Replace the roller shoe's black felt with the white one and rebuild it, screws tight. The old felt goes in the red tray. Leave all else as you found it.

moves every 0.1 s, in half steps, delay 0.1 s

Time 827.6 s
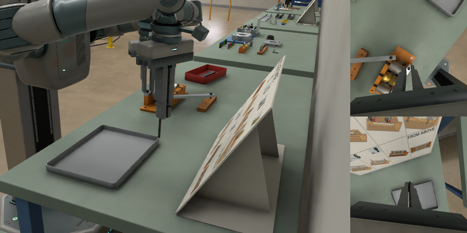C524 R496581436500600500430500429005e414535442 L480602540500600500410500457016e514542617

L500498502500366500500
L500498502498366500500e493470505
L499498504498368500500
L497498504498368500500
L498498502500366500500
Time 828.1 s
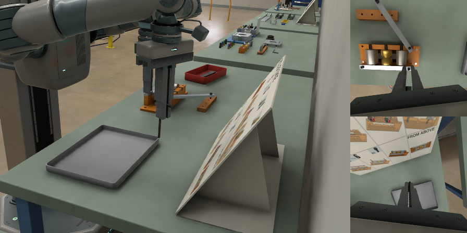C524 R496581435500600500430500429005e414535442 L480602540500600500501500400016e512533619

L500498502500366500500e489466502
L500498502500366500500
L499498504498368500500
L497498504498368500500
L498498502498366500500e484462499
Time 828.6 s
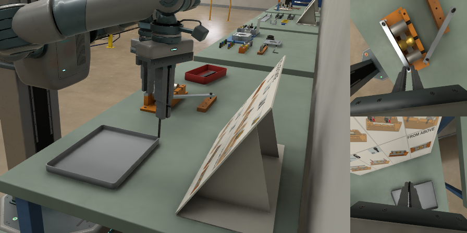C524 R496581435500600500430500429005e414535442 L480602540500600500582500443016e510526619

L500498502500366500500
L500498502500366500500
L498498502500368500500e478458497
L498498502498368500500
L498498502498366500500
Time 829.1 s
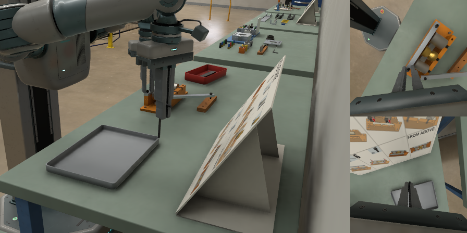C524 R496581435500600500430500429005e414535442 L480602540500600500586500551016e504515619

L499498504500366500500
L499498504500366500500e469452491
L500498502500366500500
L500496502500368498500
L500498502500368498500
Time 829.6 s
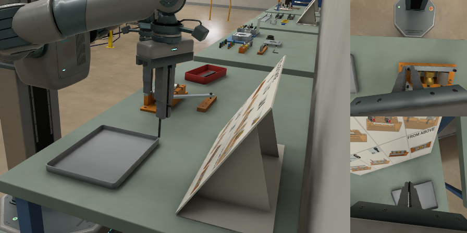C524 R496581435500600500430500429005e414535442 L480602540500600500498500600016e497503617

L500498502500368500500
L499498504500374500500
L499498504500412500500
hold
L498498502
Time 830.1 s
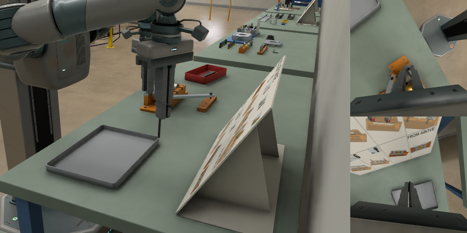C524 R496581435500600500430500429005e414535442 L480602540500600500427500568016e489495615

hold
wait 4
L497498504
hold
hold
hold
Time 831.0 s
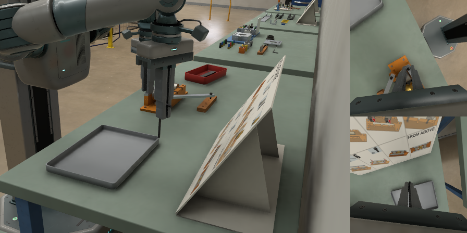C524 R496581435500600500430500429005e414535442 L480602540500600500427500568016e489494615

L500500502498546500484
L500500502500592500500
L497500504500624500500e547552511
L497500504500632500500
L497500504500634500500
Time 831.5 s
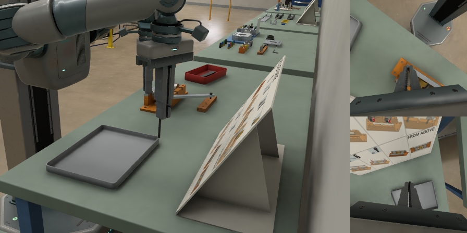C524 R496581435500600500430500429005e414535442 L480602540501600500483500599009e496501617

L497500504500634502500
L497500504500634502500
L497500504500634502500e536556506
L497500504500634502500
L497500504500634502500
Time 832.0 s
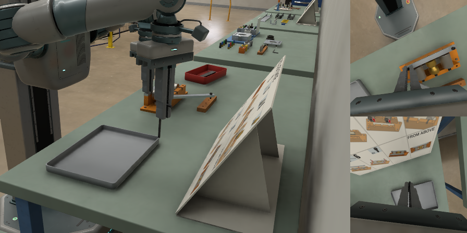C524 R496581435500600500430500429005e414535442 L480602540501600500570500571009e503511619

L497500504500634502500
L497500504500634500500e523550498
L497500504500634500500
L497500504502634500500
L497500504502634502500
